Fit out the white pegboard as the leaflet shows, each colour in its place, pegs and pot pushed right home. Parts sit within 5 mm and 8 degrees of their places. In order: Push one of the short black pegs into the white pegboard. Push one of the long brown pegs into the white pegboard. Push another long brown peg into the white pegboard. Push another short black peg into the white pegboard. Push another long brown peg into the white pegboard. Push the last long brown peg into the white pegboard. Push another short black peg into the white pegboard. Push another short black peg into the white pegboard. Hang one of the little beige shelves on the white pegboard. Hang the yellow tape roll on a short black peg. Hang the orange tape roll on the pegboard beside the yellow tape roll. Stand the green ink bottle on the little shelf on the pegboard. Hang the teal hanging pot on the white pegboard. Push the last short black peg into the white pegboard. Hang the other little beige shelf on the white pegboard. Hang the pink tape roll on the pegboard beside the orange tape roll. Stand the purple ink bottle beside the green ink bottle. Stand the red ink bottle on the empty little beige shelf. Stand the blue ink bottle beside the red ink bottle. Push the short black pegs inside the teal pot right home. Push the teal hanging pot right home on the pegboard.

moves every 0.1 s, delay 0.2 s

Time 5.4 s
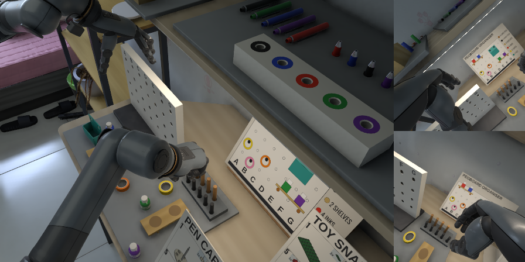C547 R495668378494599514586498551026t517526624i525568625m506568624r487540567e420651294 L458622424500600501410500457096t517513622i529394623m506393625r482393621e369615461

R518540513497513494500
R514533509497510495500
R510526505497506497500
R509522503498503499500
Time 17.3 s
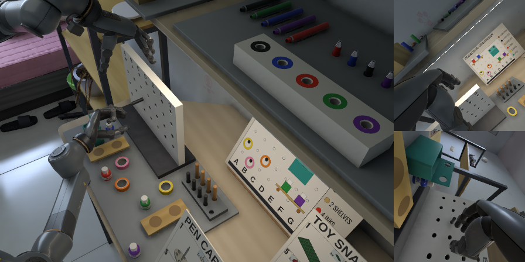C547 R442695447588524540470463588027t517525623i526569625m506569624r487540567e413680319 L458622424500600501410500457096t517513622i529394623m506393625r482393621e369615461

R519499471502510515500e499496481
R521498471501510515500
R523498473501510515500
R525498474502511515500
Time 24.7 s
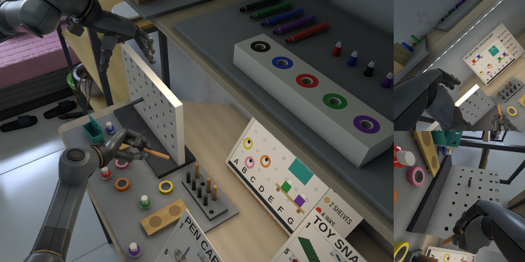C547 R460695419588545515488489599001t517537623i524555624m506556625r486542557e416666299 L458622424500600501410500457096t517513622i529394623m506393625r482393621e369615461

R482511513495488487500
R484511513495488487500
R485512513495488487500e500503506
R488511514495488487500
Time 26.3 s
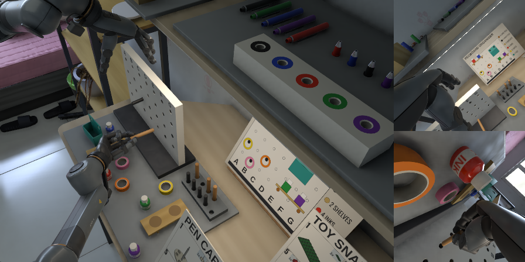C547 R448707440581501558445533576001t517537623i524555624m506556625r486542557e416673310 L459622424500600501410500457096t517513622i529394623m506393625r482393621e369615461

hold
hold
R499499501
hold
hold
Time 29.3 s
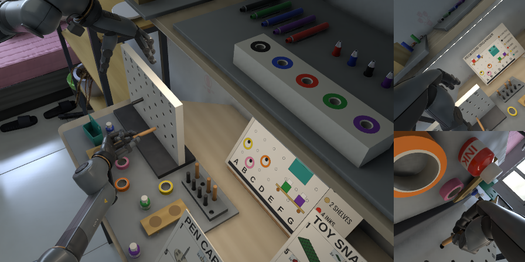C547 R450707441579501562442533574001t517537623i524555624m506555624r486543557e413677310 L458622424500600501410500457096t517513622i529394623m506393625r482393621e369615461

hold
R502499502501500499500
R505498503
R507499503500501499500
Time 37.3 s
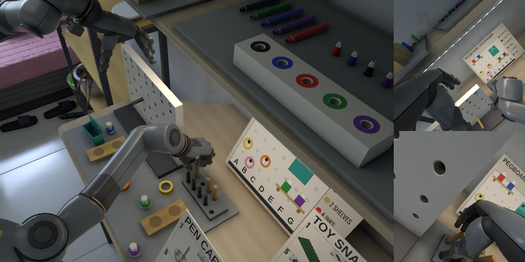C547 R500708416501600500586499552027t517525623i526569624m506569624r487540567e424659330 L459622424500600501410500457096t517513622i529394623m506393625r482393621e369615461

hold
hold
Rt500504500i500497500m500496500
hold
Ri500497500m500496500
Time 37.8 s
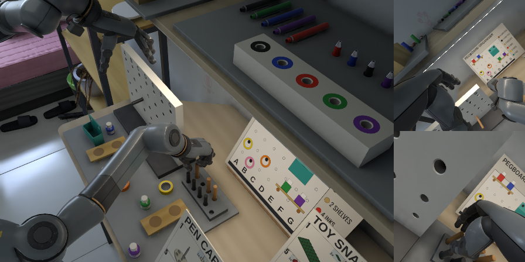C547 R499708416501600500586499552026t517526623i525568624m506568624r487540567e424659329 L459622424500600501410500457096t517513622i529394623m506393625r482393621e369615461

Rt500503500i500497500m500496500
R500500500t500503500i500497500m500496500
Ri500497500m500496500
Rt500503500i500497500m500496500
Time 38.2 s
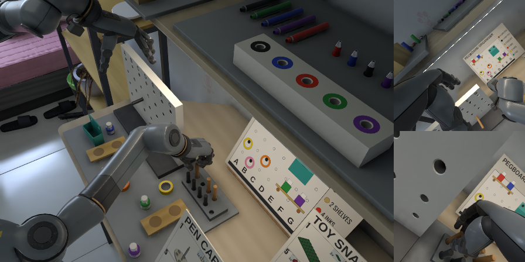C547 R499708416501600500586499552017t517530623i525564624m506563624r487540567e424659329 L458622424500600501410500457096t517513622i529394623m506393625r482393621e369615461

Rt500503500i500497500m500496500
Rt500503500i500497500m500496500
Rt500503500i500496500m500496500
Rt500503500m500496500
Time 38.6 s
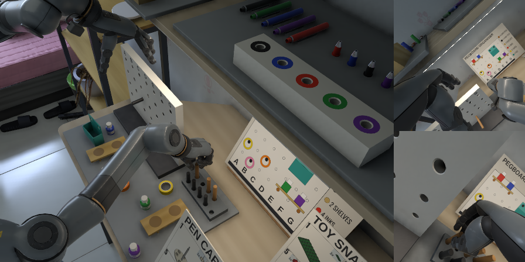C547 R500708416501600500586499552010t517533623i525561624m506558624r487540567e424659329 L458622424500600501410500457096t517513622i529394623m506393625r482393621e369615461

Rt500499500i500496500m500501500
R500494500i500496500m500501500
R500484500i500496500
R499475498499498498500t500499500i500496500
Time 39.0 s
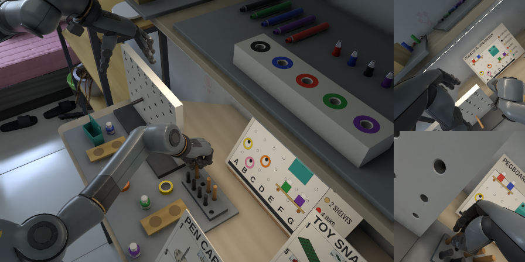C547 R499708416501600500586499552007t517533623i524557624m506557625r487540567e424659329 L458622424500600501410500457096t517513622i529394623m506393625r482393621e369615461

R497472496497494495500t500501500i500500501m500499500
R496475494495491492500t500507498i500498499m500496498r500500499
R495481494494489490500t500502500i500498500m500498500r500500501
R494487494493487489500t500504501m500495500r500500501e502492483
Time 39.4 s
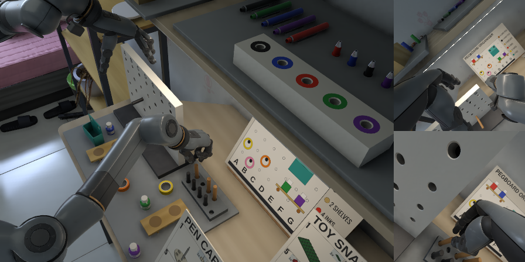C547 R499696414509600497581495558005t517534623i524554625m506557624r487540566e425655325 L458622424500600501410500457096t517513622i529394623m506393625r482393621e369615461

R494491493493487489500t500501501r500500501
R493493493493487489500t500504500i500499500m500496500
R491496493493487489500t500505500
R490498493493488488500t500505499i500497499m500498499r500500499
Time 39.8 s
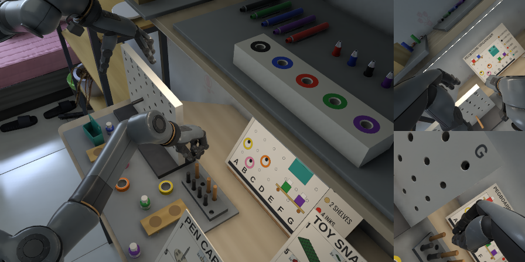C547 R497691411527596490567489574000t517537624i524552625m506552625r487540567e426653318 L459622424500600501410500457096t517513622i529394623m506393625r482393621e369615461

R489498493493487488500t501510497i500494498m500496498r500500497
R488499493493487489500t502516493i499491496m500492496
R488501493493488489500t502515494m500493497r500500497
R488502494493487488500r500500497
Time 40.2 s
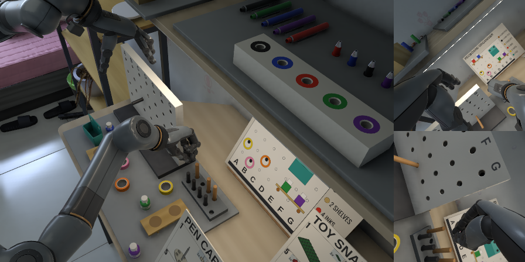C547 R493690408544589487551487585000t517541623i524551625m506550624r487540565e425653312 L458622424500600501410500457096t517513622i529394623m506393625r482393621e369615461

R488504495493487489500t502513495r500500497
R487504495493488489500r500500497
R486506495493488488500r500500497
R485506496493487488500
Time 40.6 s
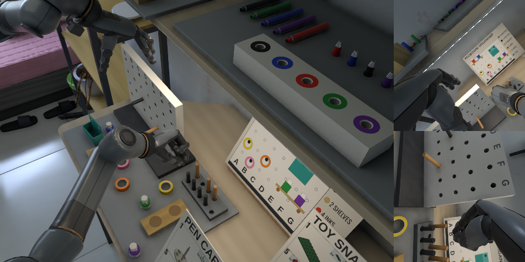C547 R487691406563577488529490595000t517542623i524551624m506548623r487540561e423653303 L459622424500600501410500457096t517513622i529394623m506393625r482393621e369615461

R484507497492487489500r500501497
R485507499493487489500
R484508501493487489500
R484509501493488489500r500501499e497500492
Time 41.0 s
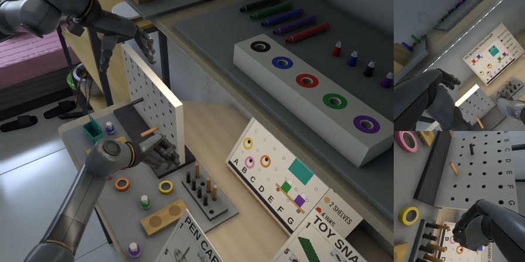C547 R481694405577563495509498600000t517542623i524551624m506548623r487541558e421653297 L458622424500600501410500457096t517513622i529394623m506393625r482393621e369615461

R484508501493488488500r500501499
R484508503493487488500r500501499
R485508503493487489500r500501499
R485509504493487489500
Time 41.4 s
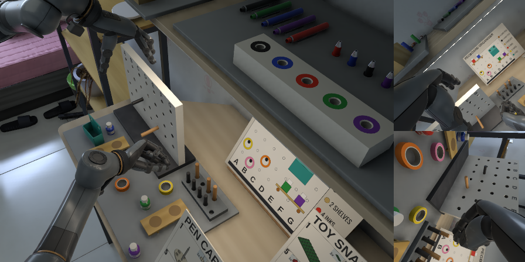C547 R475696406587550503492508599000t517542623i524551624m506548623r487542557e420654295 L459622424500600501410500457096t517513622i529394623m506393625r482393621e369615461

R485509504493487488500
R485509505493487488500
R487509505493487489500
R488508506493487489500
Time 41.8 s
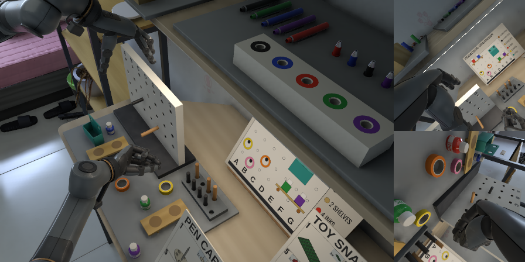C547 R469700408592535516475521595000t517542623i524551624m506548623r486543556e418655293 L458622424500600501410500457096t517513622i529394623m506393625r482393621e369615461

R489509506493488488500
R490508507493488488500
R491508507493487489500
R493506507493487489500
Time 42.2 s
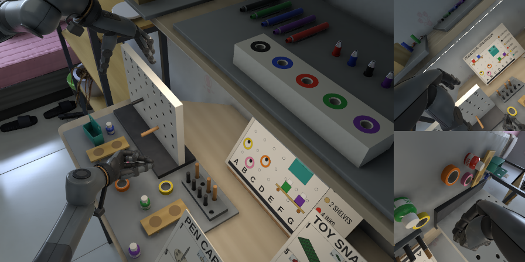C547 R463704411593519533462539584000t517542623i524551624m506548623r486543556e417657293 L458622424500600501410500457096t517513622i529394623m506393625r482393621e369615461

R494507507493487488500
R496506508493487489500
R498505509493488490500
R501503509495490491500
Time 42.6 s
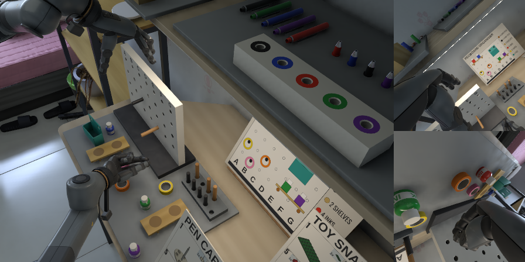C547 R460706415588509547456553572000t517542623i524551624m506548623r486543556e418657294 L458622424500600501410500457096t517513622i529394623m506393625r482393621e369615461

R504502508497493494500
R505501506498496497500
hold
hold
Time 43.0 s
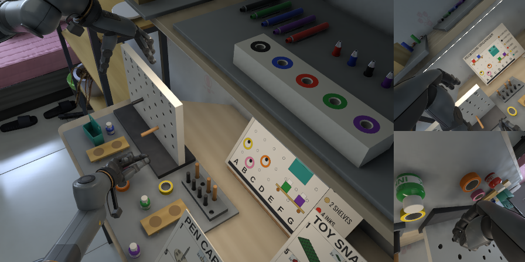C547 R461707419582503558454563562000t517542623i524551624m506548623r486543556e419657296 L459622424500600501410500457096t517513622i529394623m506393625r482393621e369615461

hold
R500499500
R501499500i499492497m500496497
R507499501500502502500t501506497i500498499m500501499r500499502
R513498502501504505500t501493500i501509501m500511501r500499505
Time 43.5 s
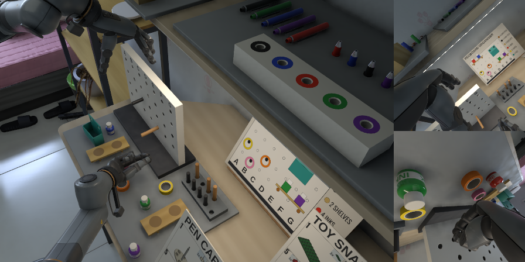C547 R461707419581503558453563562000t517542623i524551624m506548623r486543556e419657297 L458622424500600501410500457096t517513622i529394623m506393625r482393621e369615461

R515498501501506509500t500484501i501513501m500514501r500498509
R515497499502508512500t500483501i501515500m500517501r500499508
R514496496502510514500
R513495494502511515500
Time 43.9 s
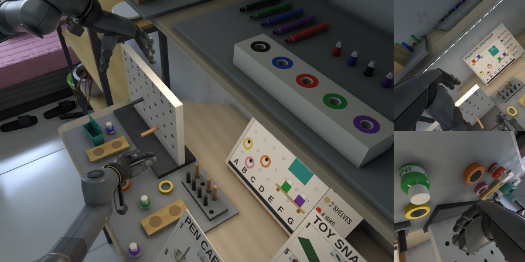C547 R467707419585511552452558566010t517533623i525561625m506560624r487541563e421655299 L459622424500600501410500457096t517513622i529394623m506393625r482393621e369615461

R512494494502511515500
R512495493502511515500i500501500r500499501
R513495492502511516500
R513495491502511516500
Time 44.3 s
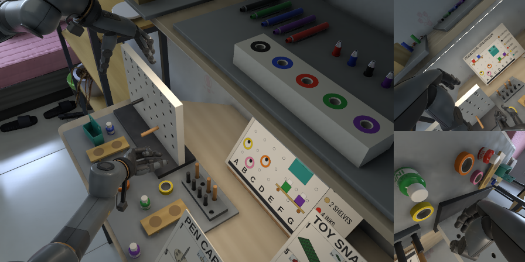C547 R473705416588528539452544576027t517525623i525568625m506568624r487541566e423648300 L458622424500600501410500457096t517513622i529394623m506393625r482393621e369615461

R514494491502512515500
R513495491502512515500
R513495493502511515500
R514494493502511515500e503474509 Le500499500
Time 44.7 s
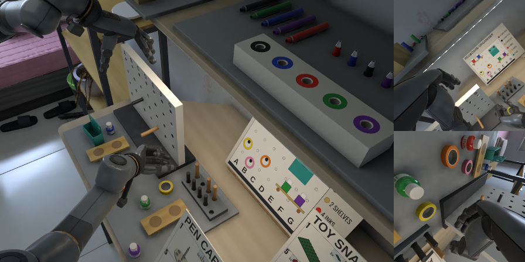C547 R479703412583550524458529586027t517525623i525569625m506568624r487540567e425637302 L458622424500600501410500457096t517513622i529394623m506393625r482393621e369615461

R514494494502511516500
R513495495503511516500
R513496497502511515500
R512496498502511515500
